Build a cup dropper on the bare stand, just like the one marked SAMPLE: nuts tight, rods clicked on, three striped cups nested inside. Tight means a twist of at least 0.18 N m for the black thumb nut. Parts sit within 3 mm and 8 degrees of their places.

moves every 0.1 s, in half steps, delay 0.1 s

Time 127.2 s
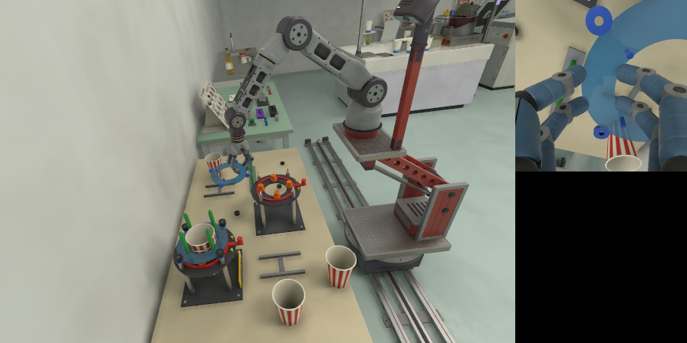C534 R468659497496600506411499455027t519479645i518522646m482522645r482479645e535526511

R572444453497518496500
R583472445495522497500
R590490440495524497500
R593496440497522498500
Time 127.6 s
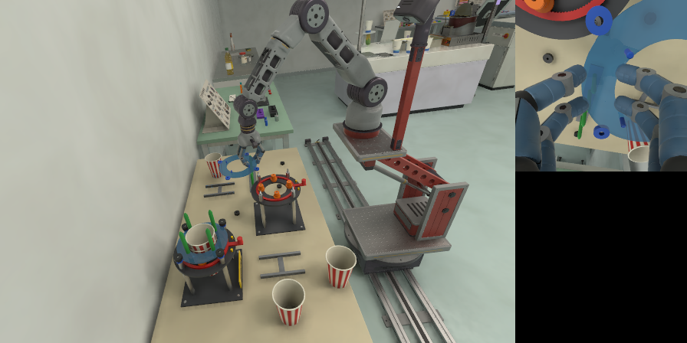C534 R483649487498600504405500468027t519479645i518522646m482522645r482479645e547517507

R593500440497522498500
R593500440496520500500
R593502440496520500500
R592502441497518498500
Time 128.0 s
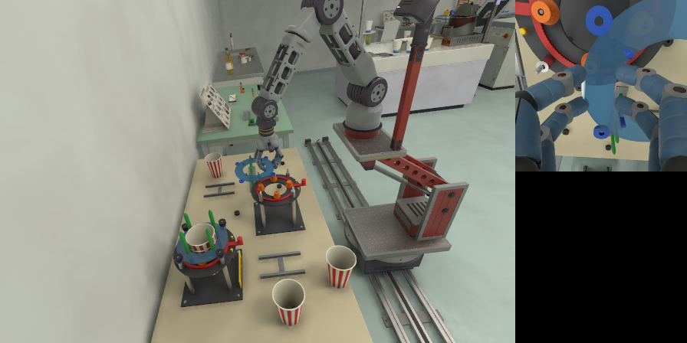C534 R502649474499600502402500483027t519479645i518522646m482522645r482479645e556512501

R577508451497514498500
R560512462497510498500
R535518478497506498500
R515522490
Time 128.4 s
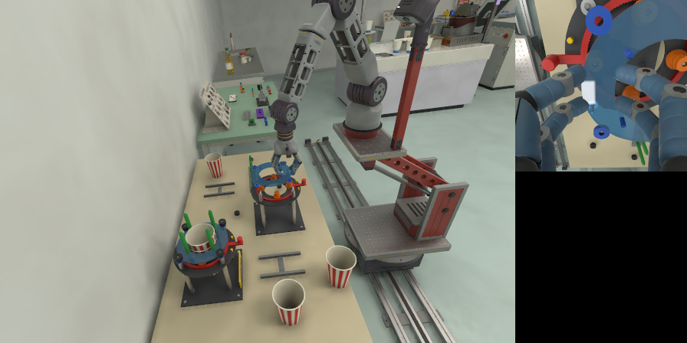C534 R517651464500600501400500492027t519479645i518522646m482522645r482479645e561511496

hold
R500506500
hold
hold
